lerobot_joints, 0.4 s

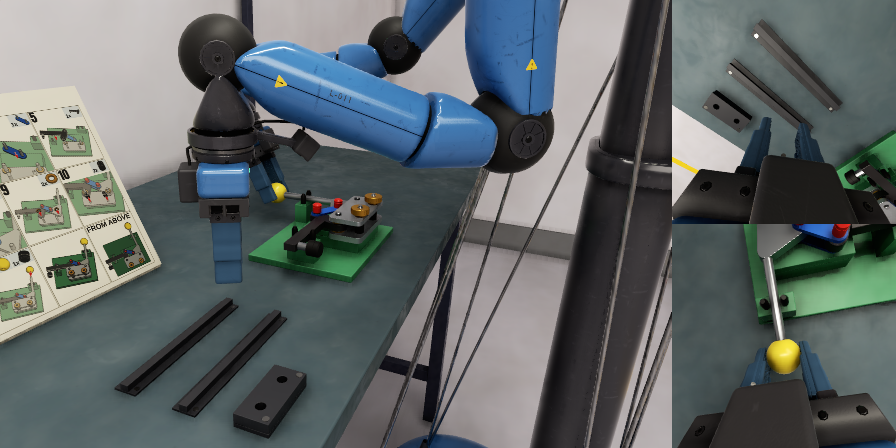R joints -21 30 53 9 -109 -161, 469 -33 54, -46 -2 -89, -5 100 0, 38. L joints 35 -15 125 0 -110 -1, 288 361 115, 0 0 -100, 57 -82 0, 32. Torso joints 819. Base. Camera -40 794 379, 39 -84 -37, -90 -43 3
{"right_j1.pos": -20.8, "right_j2.pos": 30.2, "right_j3.pos": 52.8, "right_j4.pos": 8.8, "right_j5.pos": -108.9, "right_j6.pos": -161.0, "right_grip.pos": 40, "left_j1.pos": 35.2, "left_j2.pos": -15.1, "left_j3.pos": 125.4, "left_j4.pos": 0.1, "left_j5.pos": -109.9, "left_j6.pos": -0.5, "left_grip.pos": 34, "t1.pos": 819.0, "forward.pos": 0.0, "left.pos": 0.0, "turn_left.pos": 0.0}

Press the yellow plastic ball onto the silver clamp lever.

{"right_j1.pos": -21.1, "right_j2.pos": 29.1, "right_j3.pos": 54.7, "right_j4.pos": 9.0, "right_j5.pos": -109.9, "right_j6.pos": -160.6, "right_grip.pos": 1, "left_j1.pos": 35.4, "left_j2.pos": -15.3, "left_j3.pos": 125.6, "left_j4.pos": 0.1, "left_j5.pos": -109.9, "left_j6.pos": -0.7, "left_grip.pos": 34, "t1.pos": 819.1, "forward.pos": -0.1, "left.pos": 0.1, "turn_left.pos": 0.0}
